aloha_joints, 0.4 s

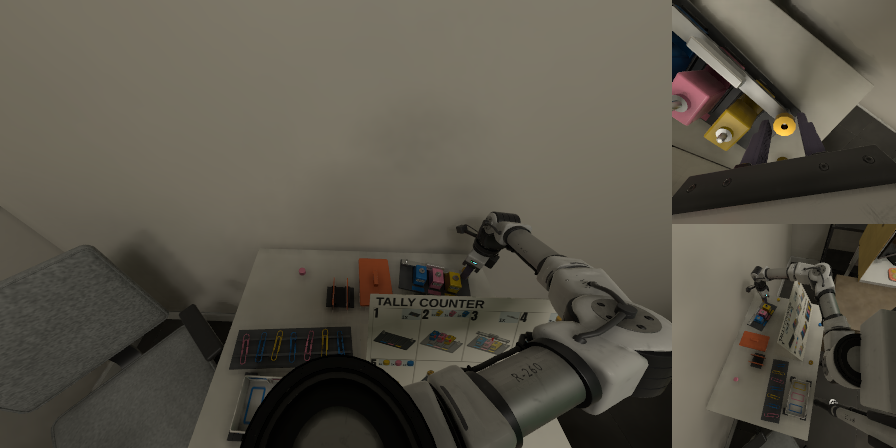R joints 77 94 -114 71 -78 69 -54, 681 -432 44, -1 0 -100, 70 -71 -1, 36. Torso joints 678. Base. Camera 251 2 692, 71 2 -71, 2 -100 0
[1.341, 1.638, -1.985, 1.232, -1.359, 1.213, -0.942, 0.33, 0.678, 0.000, 0.000, 0.000]

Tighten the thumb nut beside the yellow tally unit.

[1.348, 1.628, -1.969, 1.242, -1.385, 1.221, -1.329, 0.33, 0.678, 0.000, 0.000, 0.000]
